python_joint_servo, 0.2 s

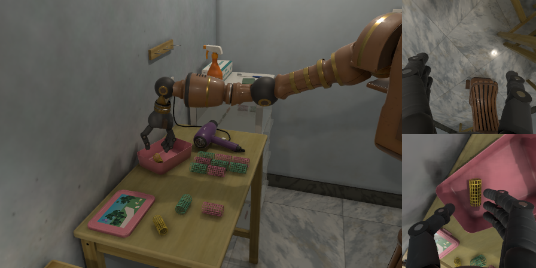R joints 41 48 43 -144 83 -29, 576 -722 84, 19 -8 -98, -98 6 -20, 48, tips 0 -34 145, 23 32 146, 0 32 147, -23 32 147. L joints 48 0 54 0 -102 90, 699 236 66, 0 0 -100, 0 -100 0, 126, tips 0 76 145, 23 -74 147, 0 -74 147, -23 -74 147. Torso joints 727. Camera 907 365 688, -38 -81 -45, -90 44 -2
right.servo_j([0.723, 0.833, 0.745, -2.511, 1.443, -0.512])
right.gripper.move(0.048)
right.move_thumb(0.000, -0.034, 0.145)
right.move_index(0.023, 0.032, 0.146)
right.move_middle(0.000, 0.032, 0.147)
right.move_ring(-0.023, 0.032, 0.147)
left.servo_j([0.843, -0.001, 0.944, -0.001, -1.787, 1.571])
left.gripper.move(0.126)
left.move_thumb(0.000, 0.076, 0.145)
left.move_index(0.023, -0.074, 0.147)
left.move_middle(0.000, -0.074, 0.147)
left.move_ring(-0.023, -0.074, 0.147)
torso.move(0.727)

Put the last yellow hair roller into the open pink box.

right.servo_j([0.724, 0.841, 0.869, -2.501, 1.564, -0.449])
right.gripper.move(0.051)
right.move_thumb(0.000, -0.035, 0.145)
right.move_index(0.023, 0.034, 0.146)
right.move_middle(0.000, 0.034, 0.147)
right.move_ring(-0.023, 0.034, 0.147)
left.servo_j([0.843, 0.000, 0.943, 0.000, -1.787, 1.571])
